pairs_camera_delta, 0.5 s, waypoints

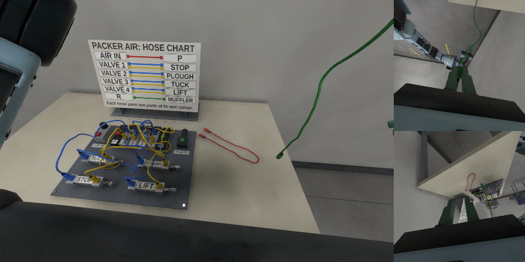R 551 -8 361, -67 19 72, -43 69 -58, 25. L 188 -187 107, 75 54 38, 22 -75 63, 12. Base. Head 5 50. Camera 522, 0 -64 -76

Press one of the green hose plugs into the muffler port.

R: position x=+0 y=+0 z=-1 rotation rx=+0.2 ry=+0.1 rz=-0.1 | L: position x=+15 y=+54 z=+72 rotation rx=+0.0 ry=+0.2 rz=+0.3 grip=-12 | base forward=+0 left=+0 turn_left=+0.0
